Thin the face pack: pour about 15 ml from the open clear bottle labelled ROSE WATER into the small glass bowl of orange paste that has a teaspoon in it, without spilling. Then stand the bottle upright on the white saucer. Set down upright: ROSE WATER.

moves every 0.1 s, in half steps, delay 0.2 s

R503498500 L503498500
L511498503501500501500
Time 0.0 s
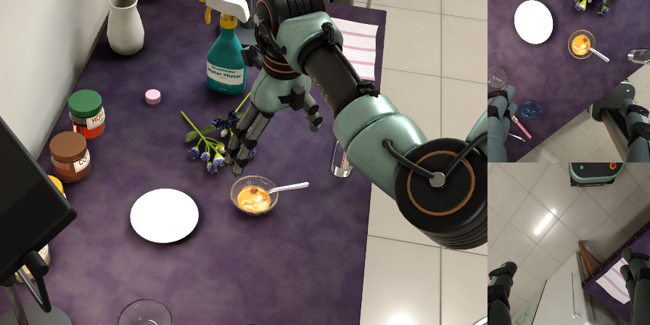C548 R643690558500600500418500443126t500425646i512574647m488574647e687656496 L519693432500600500582500557126t500575645i512426647m488426647e558638362

L524500506507500504500
L543502513512500508500
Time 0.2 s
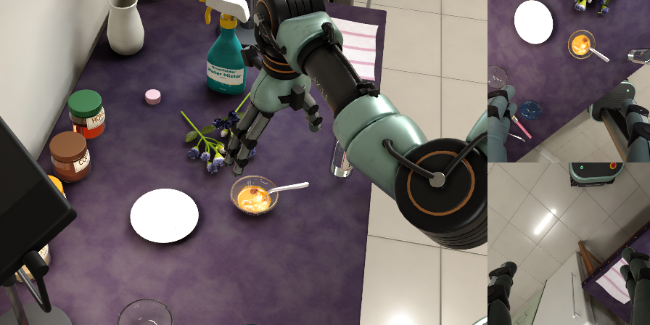C548 R643690558500600500418500443126t500425646i512574647m488574647e687656497 L520693432500600500582500557126t500575645i512426647m488426647e559638362

L561506523516500512500
L579510531523500516500
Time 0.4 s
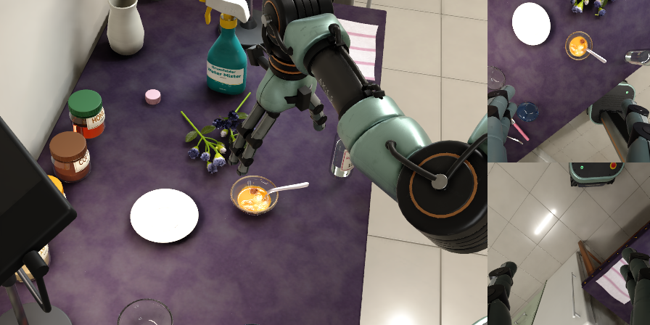C548 R643690558500600500418500443126t500425646i512574647m488574647e687656497 L523694434497600504582500557126t500575645i512426647m488426647e559637359

L587514536527500518500
L593516539530500520500
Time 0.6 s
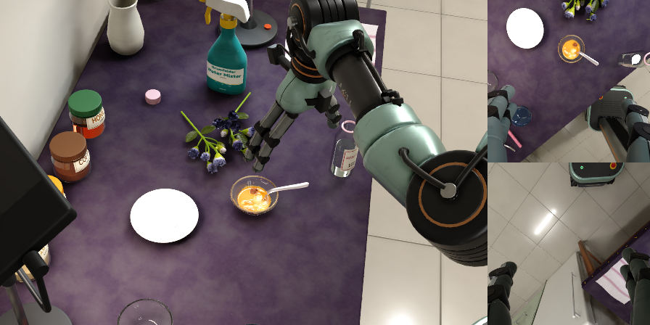C548 R643690558500600500418500443126t500425646i512574647m488574647e687656496 L530695437491599511582501557126t500575645i512426647m488426647e563637355

L590518542532500522500
L583520540533500520500
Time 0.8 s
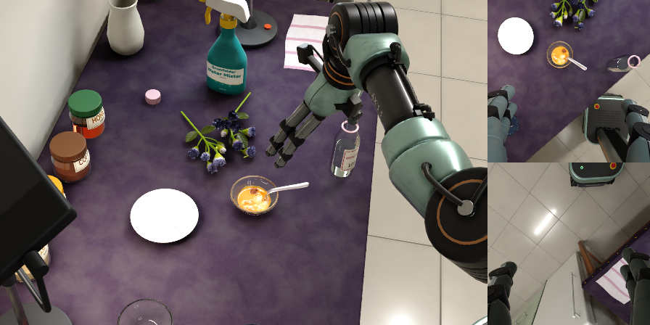C548 R643690558500600500418500443126t500425646i512574647m488574647e687656496 L540697442484596522582501557126t500575645i512426647m488426647e570641352

L576522536533500520500
L567522534532500522500
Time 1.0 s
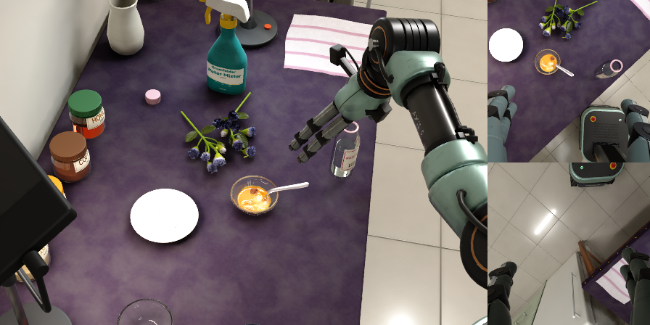C548 R643690558500600500418500443126t500425646i512574647m488574647e687656497 L548699446477592533582500557126t500575645i512426647m488426647e583649350

L560522532532500522500
L553526531532500522500
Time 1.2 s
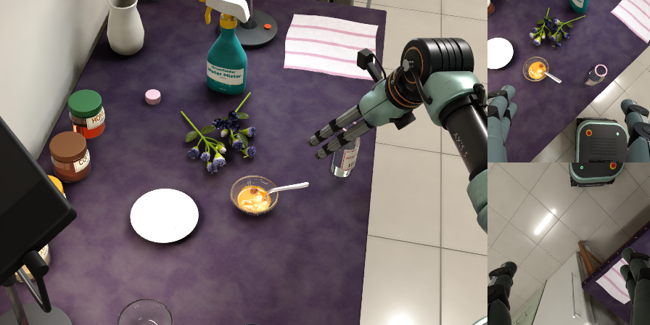C548 R643690558500600500418500443126t500425646i512574647m488574647e687656497 L555701450470585543582500557126t500575645i512426647m488426647e600655350

L545526529530500523500
L537526525527500521500
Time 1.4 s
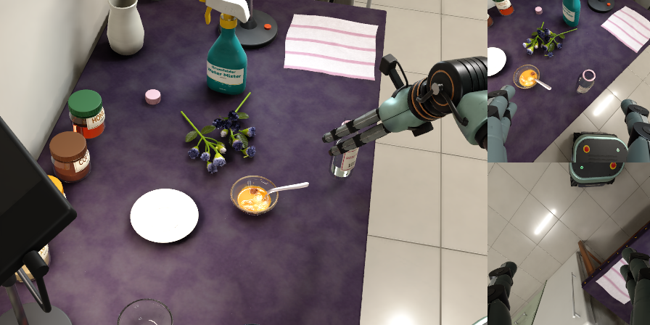C548 R644690558500600500418500443126t500425646i512574647m488574647e687656497 L560704454464577552582500557126t500575645i512426647m488426647e617657352

L529522519524500518500
L517516514519500512500
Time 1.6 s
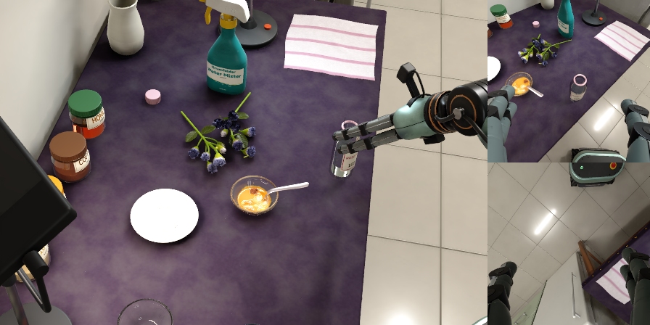C548 R644690558500600500418500443126t500425646i512574647m488574647e687656497 L564706457458569559582501557126t500575645i512426647m488426647e631657355

R500498497 L510512507514500508500
L503506503509500505500
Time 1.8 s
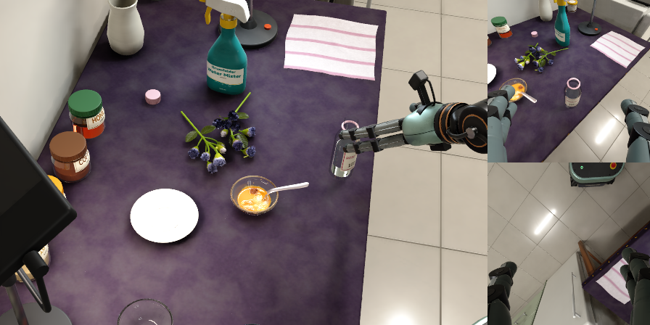C548 R644690559500600500418500443126t500425646i512574647m488574647e687656497 L566708459455562564582501557126t500575645i512426647m488426647e636656356

hold
L501498499
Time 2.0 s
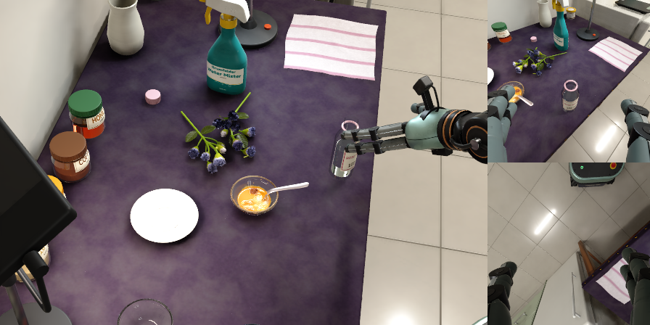C548 R644690558500600500418500443126t500425646i512574647m488574647e687656497 L567709459454559566582501557126t500575645i512426647m488426647e638656357

hold
hold
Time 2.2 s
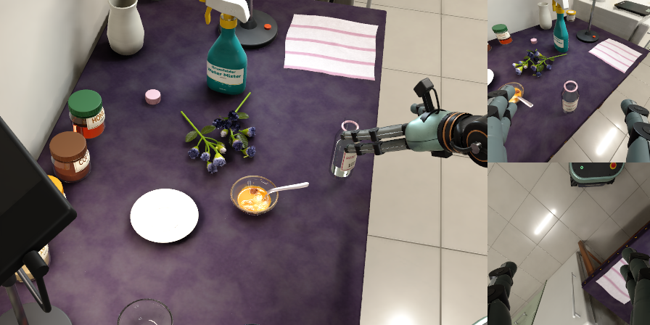C548 R644690558500600500418500443126t500425646i512574647m488574647e687656497 L567709459453559566582501557126t500575645i512426647m488426647e638656357

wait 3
L501498499
hold
hold
R501500499 L501500499
R501508499e500510500 L501508499e499510499
R501522499e500524500 L501522499e499526499
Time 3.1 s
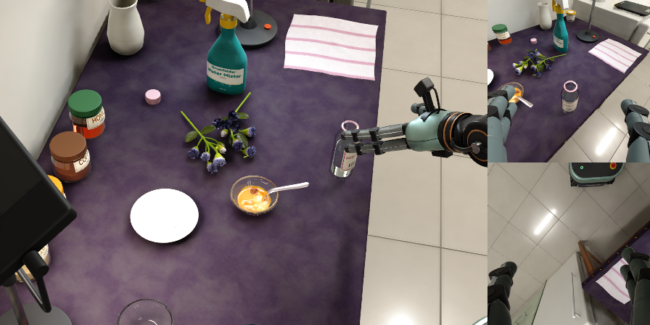C548 R644690558500600500418500443126t500425646i512574647m488574647e687656497 L567709459453559566582501557126t500575645i512426647m488426647e638656357

R501538499e500538500 L501538499e497540500
R501550499e501544499 L501550499e497544500
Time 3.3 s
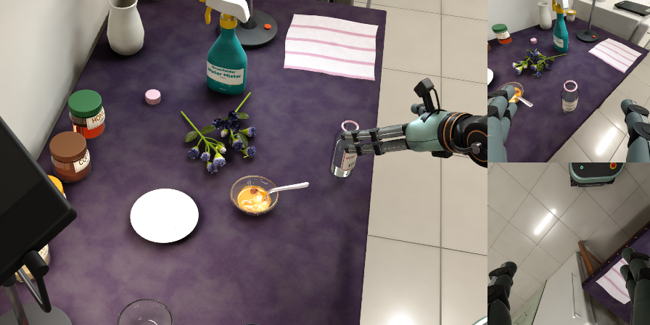C548 R644691558500600500418500443126t500425646i512574647m488574647e687659497 L567710459453559566582501557126t500575645i512426647m488426647e638658357

R501552499e501544499 L501552499e496544502
R501544499e501542499 L501544499e497544500
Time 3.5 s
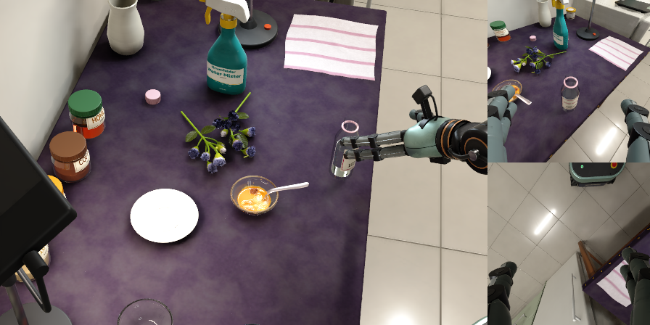C548 R644696558500600500418500443126t500425646i512574647m488574647e687663496 L567715459454559566582501557126t500575645i512426647m488426647e638663357

R501540499e500542500 L501542499e497544500
R501538499e499542501 L501538499e499544499
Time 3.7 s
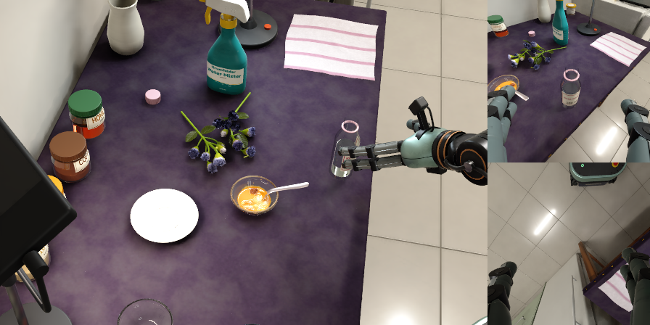C548 R644702558500600500418500443126t500425646i512574647m488574647e687668496 L567721459454559566582501557126t500575645i512426647m488426647e638667357

R501538499e499542501 L501538499e499544499
R501540499e500544500 L501540499e499544499
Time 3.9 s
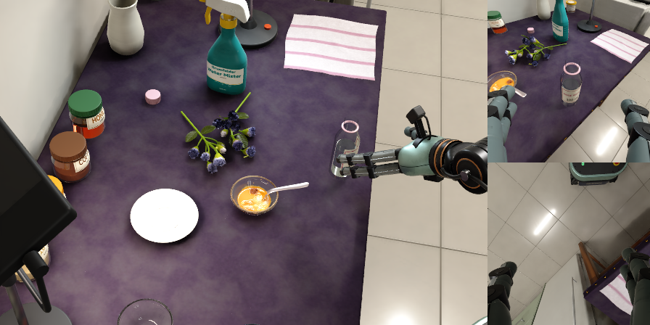C548 R644706558500600500418500443126t500425646i512574647m488574647e687672496 L567725459454559566582501557126t500575645i512426647m488426647e638672357

R500536497e499542501 L501536499e499544499
R500524497e497536503 L501524499e500536497
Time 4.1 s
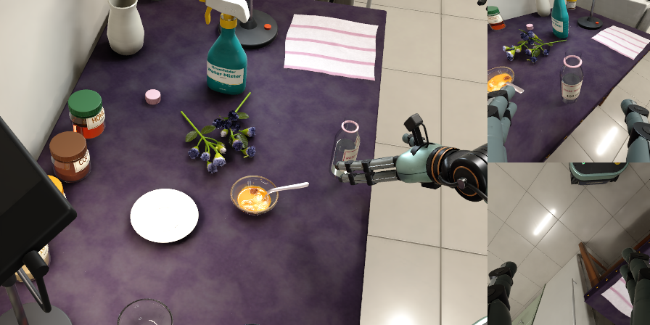C548 R644710558500600500418500443126t500425646i512574647m488574647e687677496 L567730459454559566582501557126t500575645i512426647m488426647e638676357

hold
R501498499
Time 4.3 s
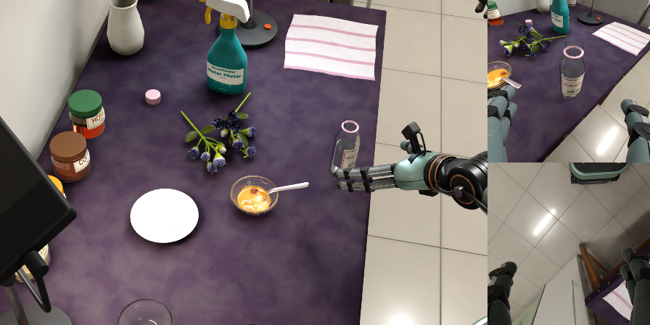C548 R644714558500600500418500443126t500425646i512574647m488574647e687681496 L567733459454559566582501557126t500575645i512426647m488426647e638680357

L501498499
hold
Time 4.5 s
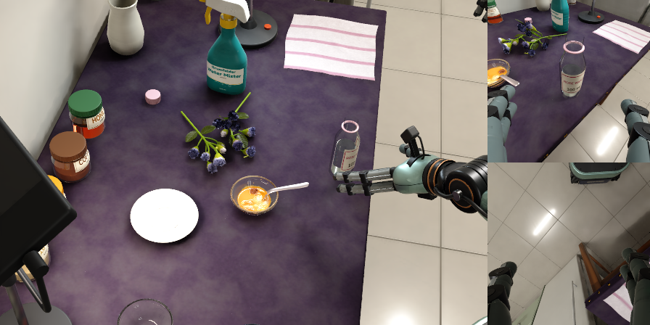C548 R644715558500600500418500443126t500425646i512574647m488574647e687681497 L567734459453559566582501557126t500575645i512426647m488426647e638681357

hold
L497504506t500493500i500507500m500507500
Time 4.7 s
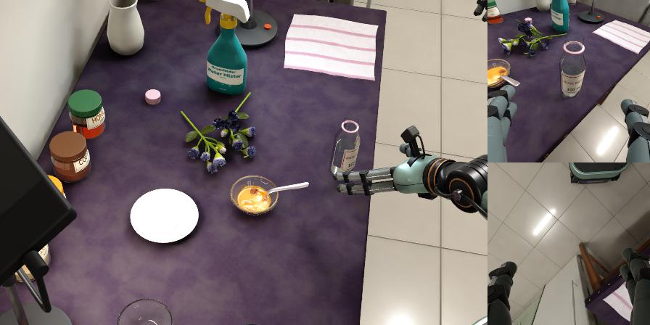C548 R644715558500600500418500443126t500425646i512574647m488574647e687681497 L567734459453559566582501557126t500575645i512426647m488426647e638681357

L493510513t500488500i500512500m500512500
L488516522t500489500i500511500m500511500
